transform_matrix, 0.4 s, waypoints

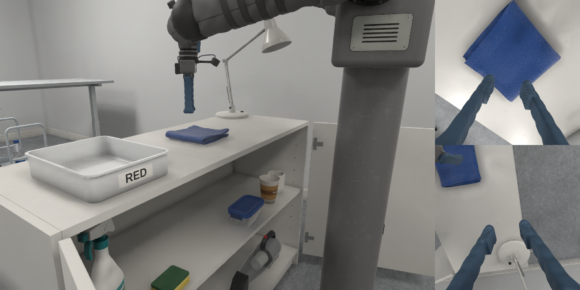R 654 -268 1097, 0 0 -100, 97 -24 0, 40. L 561 -57 889, 0 1 -100, -35 94 0, 44. Camera 84 878 1035, 36 -90 -26, -93 -37 0
right matrix: 0.241 0.971 -0.001 0.654 0.971 -0.241 0.002 -0.268 0.001 -0.002 -1.000 1.097; gripper: 0.040
left matrix: -0.936 -0.353 0.000 0.561 -0.353 0.936 0.005 -0.057 -0.002 0.005 -1.000 0.889; gripper: 0.044

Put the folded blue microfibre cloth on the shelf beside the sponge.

left matrix: -0.510 -0.860 -0.005 0.560 -0.860 0.510 0.004 -0.079 -0.001 0.006 -1.000 0.865
